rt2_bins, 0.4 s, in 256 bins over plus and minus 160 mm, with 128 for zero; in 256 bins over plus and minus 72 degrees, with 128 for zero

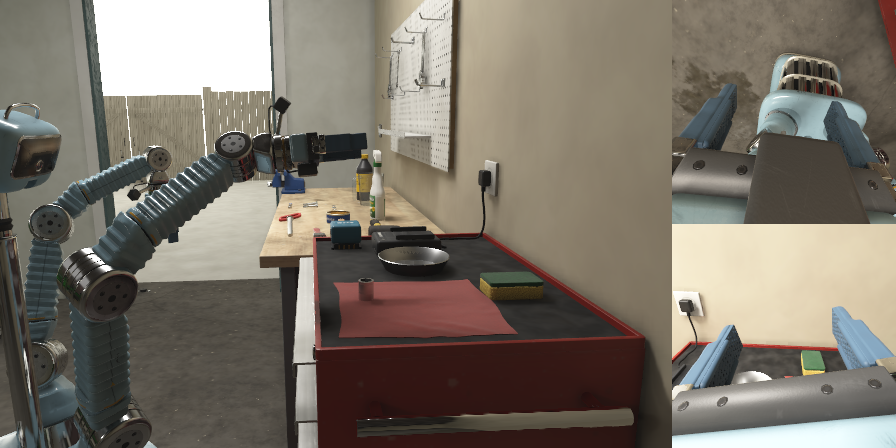R 425 -529 1223, 72 -69 7, -68 -69 22, 94. L 425 202 951, 0 0 -100, 0 -100 0, 94. Camera -318 -1151 1274, 72 66 -20, 67 -74 -2

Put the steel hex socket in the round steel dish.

0 88 109 93 161 142 117 0 128 128 128 128 128 128 0
